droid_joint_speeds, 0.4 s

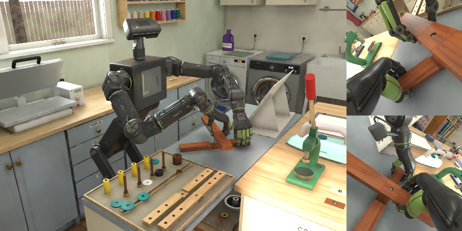R joints 58 27 -40 92 66 -84 -1, 540 -83 94, -7 8 -99, 66 75 2, 37, tips 16 22 124, 21 74 125, 4 74 125, -12 73 121, -27 71 109. L joints 85 24 -95 75 85 -45 4, 595 27 20, 0 0 -100, -66 75 0, 39, tips 15 -19 125, 21 -73 126, 5 -73 124, -12 -72 122, -28 -70 109. Torso joints 406. Base. Camera 1088 -1209 663, -54 76 -36, 82 57 -2

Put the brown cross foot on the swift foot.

[-0.02, 0.00, 0.00, 0.00, -0.01, 0.02, -0.01, 0.76, 0.000, 0.000, 0.000, 0.000, 0.000, 0.000, 0.000, 0.000, 0.000, 0.000, 0.000, 0.000, 0.000, 0.000, 0.000, 0.00, 0.00, 0.00, 0.00, 0.00, 0.00, 0.00, 0.75, 0.000, 0.000, 0.000, 0.000, 0.000, 0.000, 0.000, 0.000, 0.000, 0.000, 0.000, 0.000, 0.000, 0.000, 0.000, 0.000, 0.000, 0.000, 0.000]
